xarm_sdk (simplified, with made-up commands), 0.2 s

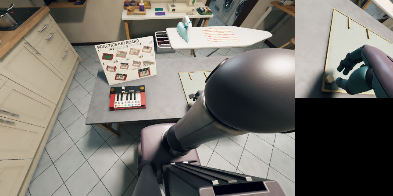R 289 -199 82, -1 0 -100, 94 -35 -1, 11, tips 15 34 125, 24 60 126, 6 60 126, -10 40 66, -21 39 60. Base. Head -4 60. Camera 7 148 667, 50 -4 -87, -8 -100 0
arm.set_servo_cartesian([289.0, -198.7, 82.4, -179.6, -0.1, 69.8])
arm.set_gripper_position(100)
arm.move_thumb(14.9, 33.6, 124.5)
arm.move_index(23.8, 60.0, 125.5)
arm.move_middle(5.9, 59.9, 125.7)
arm.move_ring(-9.9, 39.9, 65.8)
arm.move_little(-21.1, 38.6, 59.6)
base.move(0.0, 0.0, 0.0)
head.move(-4.4, 60.0)

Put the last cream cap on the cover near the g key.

arm.set_servo_cartesian([289.5, -198.3, 72.3, -180.1, -0.2, 69.8])
arm.set_gripper_position(165)
arm.move_thumb(14.9, 27.6, 124.5)
arm.move_index(23.8, 65.0, 125.5)
arm.move_middle(5.9, 65.9, 125.7)
arm.move_ring(-9.9, 40.0, 66.0)
arm.move_little(-20.9, 38.7, 59.2)
base.move(0.0, 0.1, 0.0)
